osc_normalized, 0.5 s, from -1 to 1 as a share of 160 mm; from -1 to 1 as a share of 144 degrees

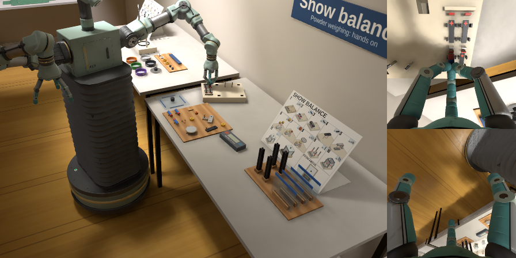R 339 -328 305, 0 0 -100, 0 100 0, 142, tips 0 -82 147, 71 41 147, -71 41 147. L 323 606 73, -1 0 -100, -13 -99 0, 1, tips 0 9 147, 8 -5 147, -6 -4 148. Base. Camera 1681 -694 1029, -62 53 -58, 64 77 2

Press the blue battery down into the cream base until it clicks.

[-0.002, -0.005, -0.001, 0.000, 0.000, 0.000, -1.00, 0.000, 0.000, 0.000, 0.000, 0.000, 0.000, 0.000, 0.000, 0.000, 0.000, -0.004, -0.075, 0.000, 0.000, 0.000, 1.00, 0.000, -0.018, -0.013, -0.022, 0.015, -0.018, 0.023, 0.014, -0.018, 0.000, 0.000, 0.000]
